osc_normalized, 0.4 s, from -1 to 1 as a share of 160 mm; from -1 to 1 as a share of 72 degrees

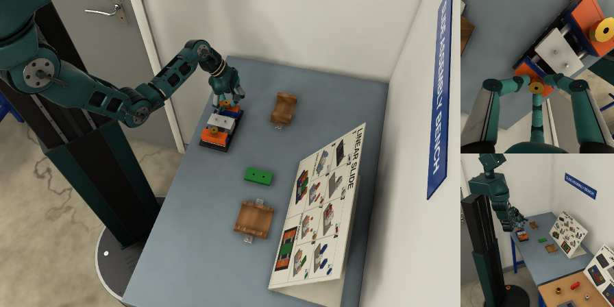R -7 463 73, 0 -2 -100, -58 -81 1, 29, tips 0 -23 151, 19 11 152, -20 12 152. Base. Camera 791 79 1128, -49 23 -84, 51 86 -6

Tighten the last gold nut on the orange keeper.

[0.002, 0.000, 0.003, 0.007, -0.001, 0.418, 0.55, 0.000, -0.015, 0.006, 0.007, 0.004, 0.006, -0.007, 0.004, 0.001, 0.000, 0.000, 0.000]
